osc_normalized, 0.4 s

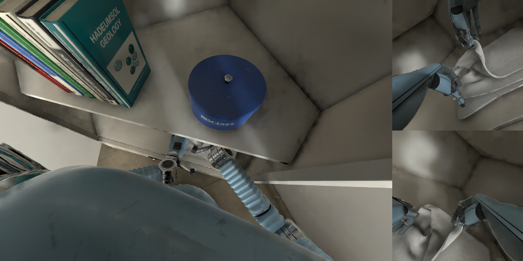R 523 49 322, -1 16 -99, 98 20 2, 0, tips 16 88 123, 25 93 126, 7 101 127, -11 93 122, -28 96 107. L 420 149 262, 0 0 -100, -98 -21 0, 42, tips 17 -60 127, 25 -119 127, 7 -119 127, -11 -120 122, -28 -122 106. Camera 265 21 954, 34 14 -93, 37 -93 0

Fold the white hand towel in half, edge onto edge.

[0.000, 0.000, 0.000, 0.000, 0.000, 0.000, 1.00, 0.000, 0.000, 0.000, 0.000, 0.000, 0.000, 0.000, 0.000, 0.000, 0.000, 0.000, 0.000, 0.000, 0.000, 0.000, 0.029, 0.000, -0.035, 0.000, 0.000, 0.000, 0.21, 0.000, 0.000, 0.000, 0.000, 0.000, 0.000, 0.000, 0.000, 0.000, 0.000, 0.000, 0.000, 0.000, 0.000, 0.000]
